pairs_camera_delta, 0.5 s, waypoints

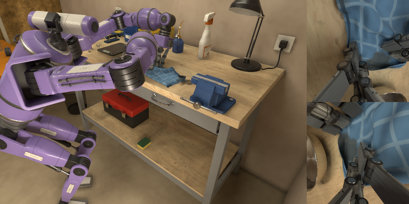R -37 -187 1156, 2 39 92, 5 92 -39, 0. L 25 -218 1205, -21 92 33, -61 14 -78, 0. Camera 1397, 0 -84 -55

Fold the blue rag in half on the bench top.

R: position x=-7 y=-1 z=+1 rotation rx=+0.0 ry=-0.1 rz=+0.0 grip=+1 | L: position x=+0 y=+3 z=+2
